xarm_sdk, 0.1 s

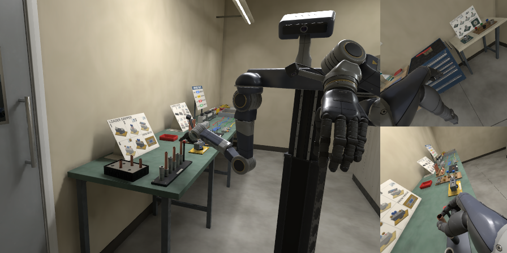R 46 -689 176, 22 -82 -53, -97 -26 0, 4, tips 15 33 124, 16 59 126, 7 45 63, -10 42 56, -22 42 50. L 516 268 416, 13 -4 -99, -89 -45 -9, 96, tips 15 12 123, 21 -106 124, 4 -106 125, -13 -107 122, -28 -104 102. Base. Camera 1027 432 561, -67 -72 -20, -73 68 3
right.set_servo_cartesian([45.6, -688.9, 176.3, -179.7, -57.7, -75.1])
right.set_gripper_position(37)
right.move_thumb(14.9, 32.5, 124.0)
right.move_index(15.7, 58.6, 125.5)
right.move_middle(6.9, 44.9, 62.7)
right.move_ring(-10.1, 42.4, 55.9)
right.move_little(-22.0, 41.9, 50.5)
left.set_servo_cartesian([516.3, 268.4, 415.6, -174.7, -5.5, -63.8])
left.set_gripper_position(850)
left.move_thumb(15.1, 12.0, 123.1)
left.move_index(21.1, -105.7, 124.2)
left.move_middle(4.0, -106.2, 125.3)
left.move_ring(-12.5, -106.9, 121.5)
left.move_little(-28.1, -104.4, 102.2)
base.move(0.0, 0.0, 0.0)

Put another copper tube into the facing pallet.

right.set_servo_cartesian([46.3, -688.9, 175.2, -179.8, -57.8, -75.0])
right.set_gripper_position(0)
right.move_thumb(16.0, 41.3, 121.7)
right.move_index(16.9, 49.8, 122.3)
right.move_middle(6.9, 44.9, 62.5)
right.move_ring(-10.6, 41.9, 56.4)
right.move_little(-21.6, 41.9, 50.3)
left.set_servo_cartesian([516.2, 268.4, 415.6, -174.6, -5.6, -63.8])
base.move(-0.2, -0.2, 0.0)
